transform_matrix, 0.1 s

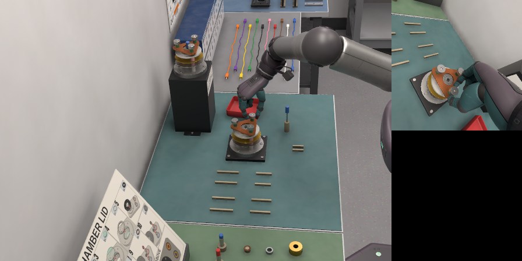R 557 -86 124, 0 0 -100, 83 56 0, 14, tips 16 26 124, 15 64 126, 7 45 69, -10 42 62, -21 41 55. Base. Camera 308 1378 1180, 23 -77 -60, -97 -23 -8
matrix: -0.563 0.826 -0.001 0.557 0.826 0.563 0.002 -0.086 0.002 0.000 -1.000 0.124; gripper: 0.014; thumb: 0.016 0.026 0.124; index: 0.015 0.064 0.126; middle: 0.007 0.045 0.069; ring: -0.010 0.042 0.062; little: -0.021 0.041 0.055
base: 0.000 0.000 0.000

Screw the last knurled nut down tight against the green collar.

matrix: -0.563 0.826 -0.001 0.557 0.826 0.563 0.001 -0.086 0.001 0.000 -1.000 0.124; gripper: 0.009; thumb: 0.003 0.030 0.124; index: 0.028 0.060 0.126; middle: 0.007 0.044 0.068; ring: -0.010 0.041 0.062
